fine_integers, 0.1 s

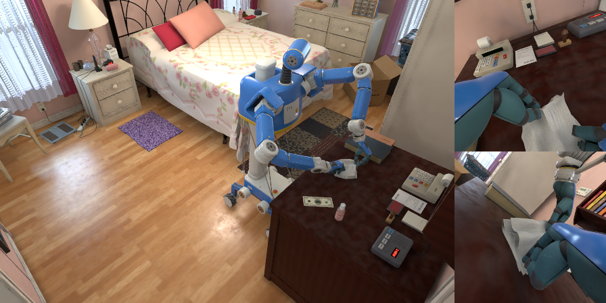R 542 -58 844, 21 38 -90, 43 79 44, 0, tips 21 44 80, 17 48 125, 6 44 75. L 606 18 912, -5 -37 -93, -95 -26 16, 0, tips 15 -36 125, 22 -49 125, 4 -51 125. Base. Camera 1011 -1387 2121, -55 51 -66, 69 72 -2
54158,-5806,84400,7217,28688,6599,0,2126,4422,8047,1711,4822,12464,619,4372,7472,60594,1773,91228,22412,-16603,2618,0,1541,-3590,12487,2213,-4890,12524,394,-5064,12504,0,0,0

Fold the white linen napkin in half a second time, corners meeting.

54180,-5808,84325,7222,28696,6583,0,2150,4383,8071,1706,4741,12473,622,4372,7461,60500,1582,91907,22405,-16139,2838,0,1647,-5445,11823,1946,-3711,11961,476,-4642,12229,-3,-1,2
